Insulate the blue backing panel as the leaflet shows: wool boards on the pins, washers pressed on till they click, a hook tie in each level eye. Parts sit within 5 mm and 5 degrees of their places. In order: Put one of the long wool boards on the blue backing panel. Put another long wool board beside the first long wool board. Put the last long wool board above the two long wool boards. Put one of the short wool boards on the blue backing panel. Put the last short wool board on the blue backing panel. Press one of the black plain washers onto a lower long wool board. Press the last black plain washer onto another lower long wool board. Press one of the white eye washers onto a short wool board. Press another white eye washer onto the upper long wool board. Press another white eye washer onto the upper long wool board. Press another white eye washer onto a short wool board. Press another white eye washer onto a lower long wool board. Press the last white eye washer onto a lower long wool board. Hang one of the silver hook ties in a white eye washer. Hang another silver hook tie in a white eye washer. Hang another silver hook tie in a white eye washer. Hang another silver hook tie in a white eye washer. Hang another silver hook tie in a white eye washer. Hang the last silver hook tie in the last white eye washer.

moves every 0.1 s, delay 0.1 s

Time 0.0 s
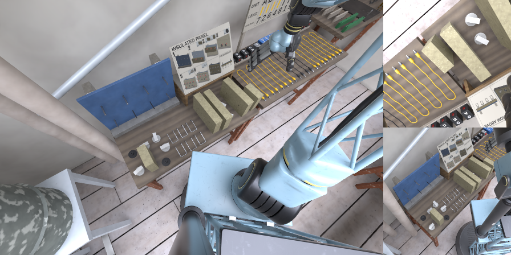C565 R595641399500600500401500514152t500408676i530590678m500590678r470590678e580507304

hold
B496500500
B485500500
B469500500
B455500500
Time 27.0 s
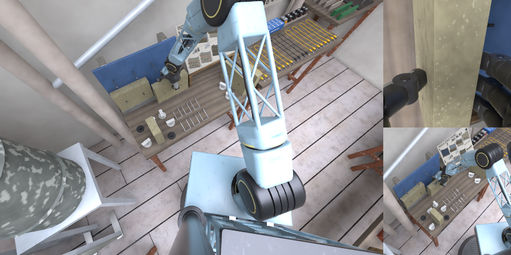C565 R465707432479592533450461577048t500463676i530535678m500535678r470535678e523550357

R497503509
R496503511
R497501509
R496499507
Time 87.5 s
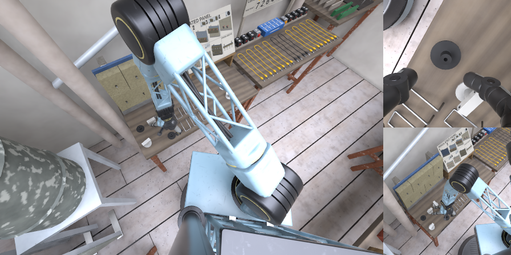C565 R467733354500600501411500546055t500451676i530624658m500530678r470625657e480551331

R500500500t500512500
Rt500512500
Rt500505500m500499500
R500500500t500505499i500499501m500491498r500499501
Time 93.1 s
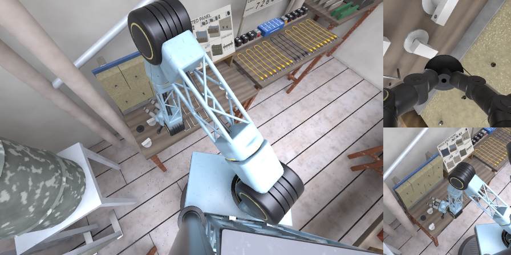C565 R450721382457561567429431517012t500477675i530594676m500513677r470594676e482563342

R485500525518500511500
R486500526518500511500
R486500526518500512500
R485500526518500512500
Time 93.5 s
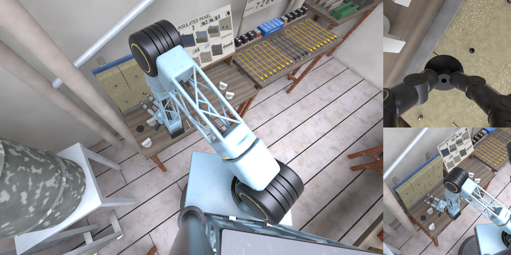C565 R444720392450537578441419499012t500477675i530594676m500513677r470594676e476579346

R484501526518499511500
R484501526517499510500
R485501525513500508500
R485501523508500505500
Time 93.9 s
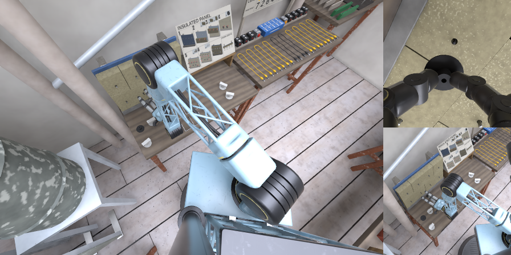C565 R438719403446509583454414479012t500477675i530594676m500513677r470594676e472596349

R489500516504500503500
R495500508
hold
hold
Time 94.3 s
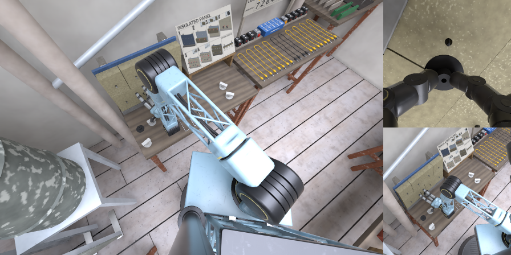C565 R433718410446500584458413473012t500477675i530594676m500513677r470594676e472602350

R499501499
R492504497501500500500
R485507495502499501500
R480509494502499501500
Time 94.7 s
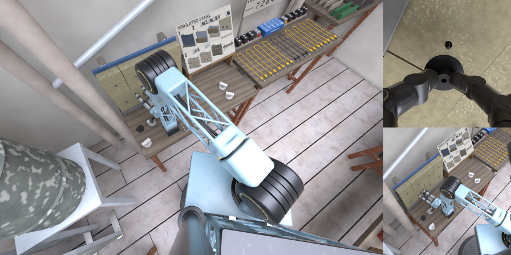C565 R431719409445499584458413472012t500477675i530594676m500513677r470594676e471603350

R482508496502499501500
R486505500
R491503504
R494500506
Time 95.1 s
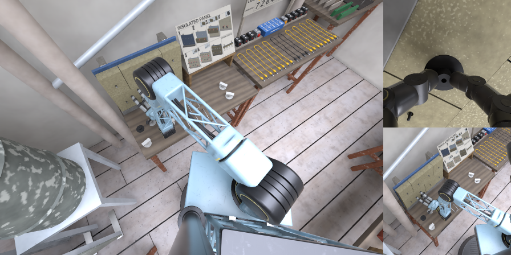C565 R424722408445497583460414470012t500477675i530594676m500513677r470594676e468609348

R496500506
R497499506
R497499506
hold
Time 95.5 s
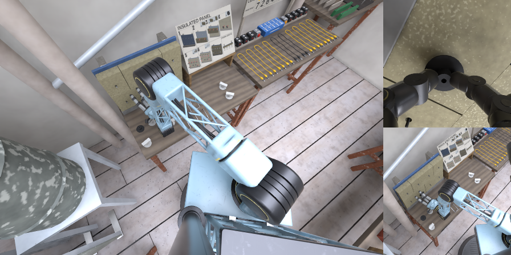C565 R423723410444497583460414470012t500477675i530594676m500513677r470594676e468609348

hold
R504499495
R510498486
R514498483
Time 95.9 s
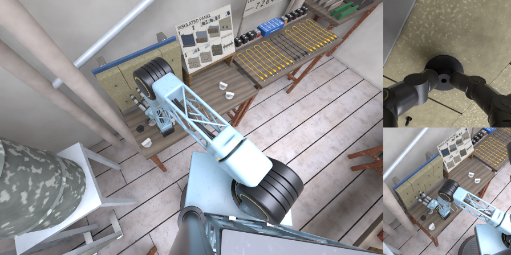C565 R424722409445497583460414470012t500477675i530594676m500513677r470594676e468609348

R515495488
R518492499
R519489508
R513490512
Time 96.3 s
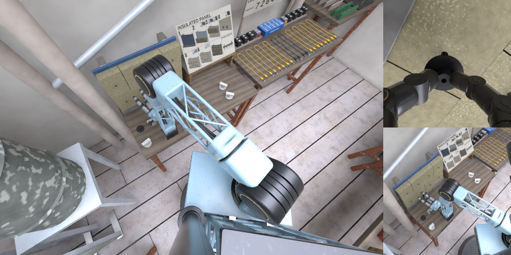C565 R431720405445497583460414470012t500477675i530594676m500513677r470594676e469607348

R505494511
R500497507
hold
hold
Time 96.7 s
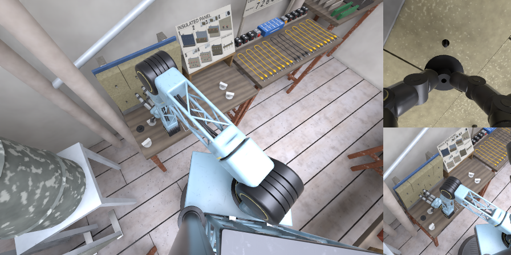C565 R433718409444497583460414470012t500477675i530594676m500513677r470594676e471604350

hold
R492504498
R485508496
R481510495
R483509496499500500500
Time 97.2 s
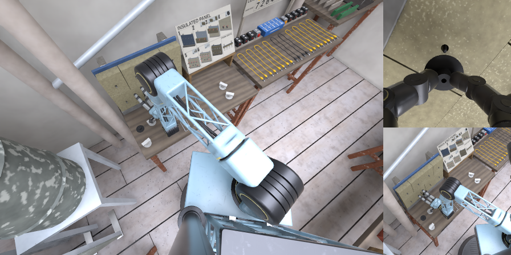C565 R429719409444497583460414470012t500477675i530594676m500513677r470594676e470606349

R487506500
R492503504
R495501506
R496500506
